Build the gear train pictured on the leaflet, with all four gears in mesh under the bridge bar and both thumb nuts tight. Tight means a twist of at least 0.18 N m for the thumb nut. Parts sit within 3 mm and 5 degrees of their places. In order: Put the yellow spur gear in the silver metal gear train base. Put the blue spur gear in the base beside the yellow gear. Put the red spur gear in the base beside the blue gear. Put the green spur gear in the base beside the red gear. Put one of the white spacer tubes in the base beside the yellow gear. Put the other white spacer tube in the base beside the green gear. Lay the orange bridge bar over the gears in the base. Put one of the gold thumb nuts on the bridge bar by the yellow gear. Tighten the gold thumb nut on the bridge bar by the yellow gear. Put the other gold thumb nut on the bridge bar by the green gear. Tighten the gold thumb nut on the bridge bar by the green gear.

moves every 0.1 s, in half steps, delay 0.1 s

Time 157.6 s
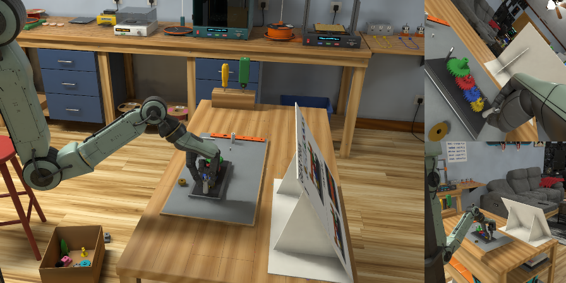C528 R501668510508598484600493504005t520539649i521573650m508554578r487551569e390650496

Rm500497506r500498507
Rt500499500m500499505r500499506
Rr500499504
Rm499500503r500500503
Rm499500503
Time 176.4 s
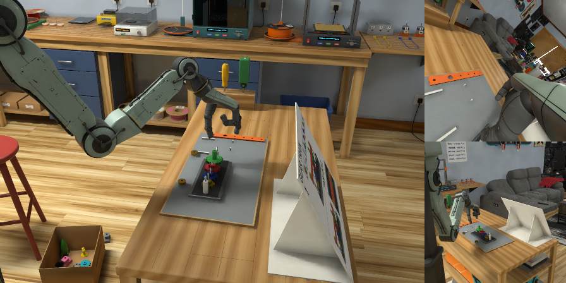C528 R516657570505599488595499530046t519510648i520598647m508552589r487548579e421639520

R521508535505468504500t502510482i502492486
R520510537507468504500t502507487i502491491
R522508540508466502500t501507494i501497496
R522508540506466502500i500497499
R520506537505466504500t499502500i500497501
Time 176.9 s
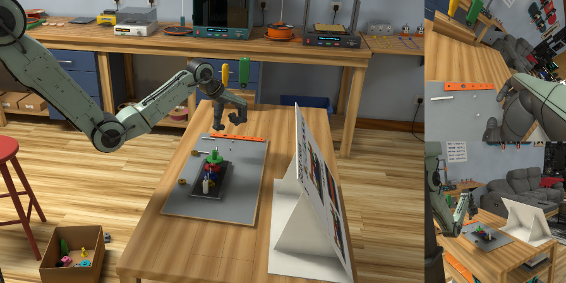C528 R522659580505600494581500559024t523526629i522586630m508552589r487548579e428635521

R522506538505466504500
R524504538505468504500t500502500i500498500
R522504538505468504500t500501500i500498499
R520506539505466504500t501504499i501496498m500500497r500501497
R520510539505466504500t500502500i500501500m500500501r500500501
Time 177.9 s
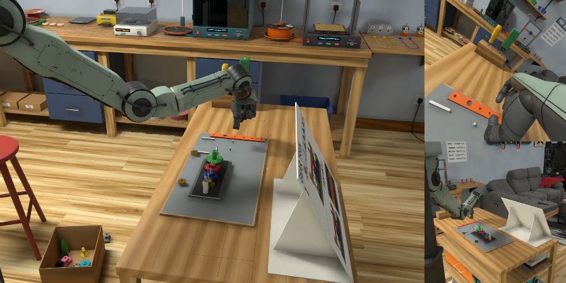C528 R531666600499600501534499594018t522530629i523583631m508552589r487549580e451615530

R503538518501482498500
R502536515
R502530509502498501500
R501520504
R502512501
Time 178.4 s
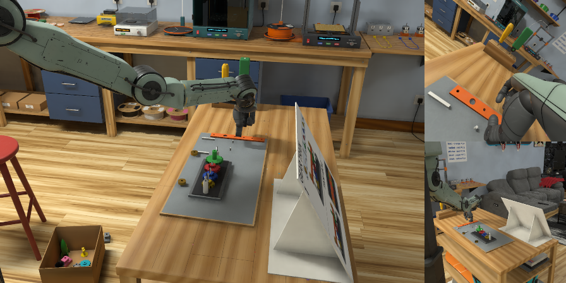C528 R532676605499600501520499598018t522530629i523583631m508552589r487549580e457604534

R500508500
R500504500
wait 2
R500500500
R501504498
R499508498
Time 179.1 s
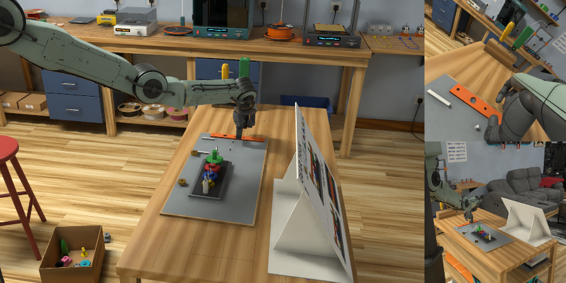C528 R533678605499600502520499598018t522530629i523583631m508552589r487549580e458602534

R499510498
R498510499499498498500
R498510499
R498510499500500500500
R500508500
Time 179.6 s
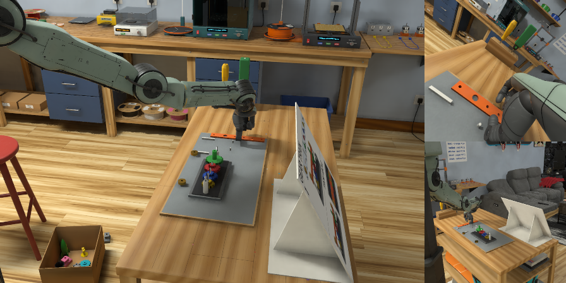C528 R533680605500600501519499598018t522530629i523583631m508552589r487549580e458602534

R499506502
R499506502
R500504500
R500502500
hold
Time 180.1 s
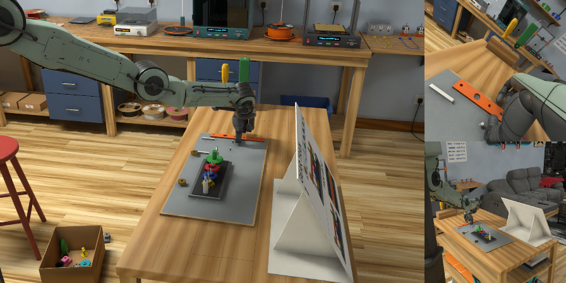C528 R532682605500600501520499598018t522530629i523583631m508552589r487549580e459600535

hold
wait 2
R500502500
R500504500
hold
R499504498
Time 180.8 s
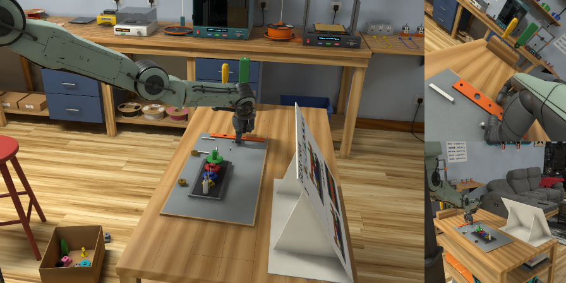C528 R532683605500600501520499598018t522530629i523582631m508552589r487549580e459600535

Ri499501500
hold
hold
R500502500
hold
R500504500t501499500
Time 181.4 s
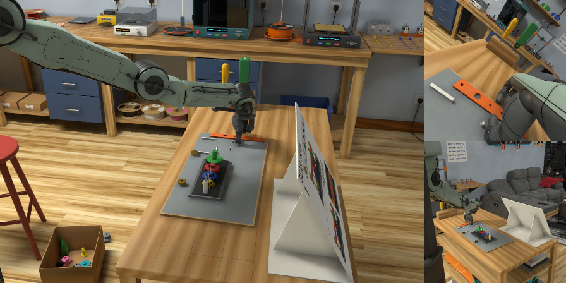C528 R532683605500600501520499598018t522530629i523583630m508552589r487549580e459600535

hold
hold
Rt500501501i500499501
Rt500505501i501496501
R500502500t500505500
Ri501495500
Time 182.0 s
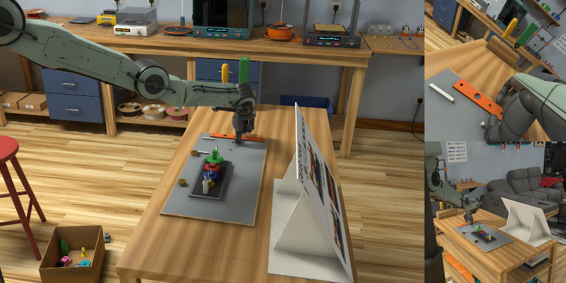C528 R532683605500600501520499598015t522532629i523581631m508552589r487549580e460600535

Rt500497500i500495500
Ri500495500
R499502498t500498500i499500500
Rt500504499i500497499m500500499r500500499
Rt500506498i500496498m500500496r500500497
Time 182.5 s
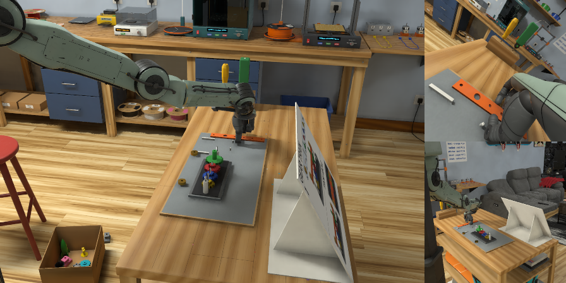C528 R532683605500600501520499598014t522531629i523577630m508552589r487549579e460600535

Rr500500496
Rt500503499m500500496
R500502500m500500497r500501497
Rt500504499i501496499m500500497
Ri501495499m500500497r500501497
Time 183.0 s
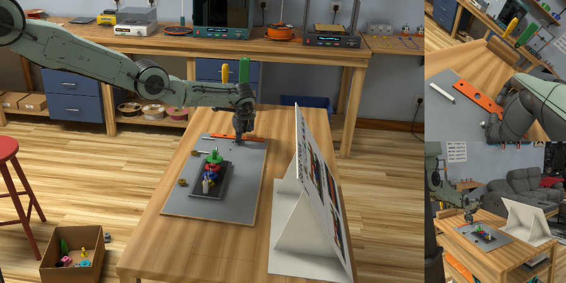C528 R532683605500600501520499598011t522534628i523576630m508552583r487549574e460600535

hold
Rt500505498i501493498m500501498r500501498
hold
Rt500506497i501493497m500501498r500501498
R500502500
R500500500t500508497i501491496m500500497r500500497
R500496500
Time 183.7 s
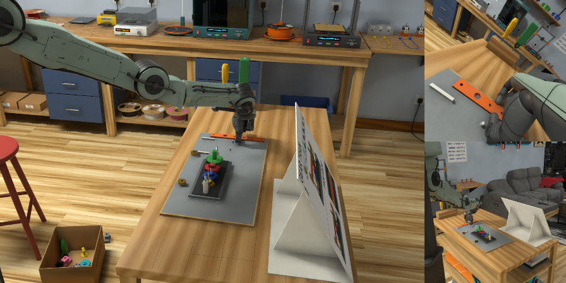C528 R532683605500600501520499598011t523534629i524576630m508554579r487551570e460600535

R500494500
R500490500
R500488500
R500488500m500501499r499501499
R500490500
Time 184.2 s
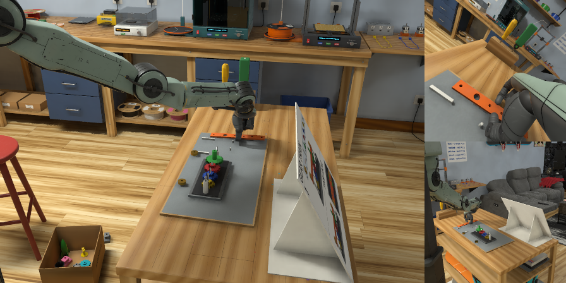C528 R532681605500600501520499598011t522534629i523576630m508553577r487551568e458602534

R500492500
R500496500
hold
hold
R500496500
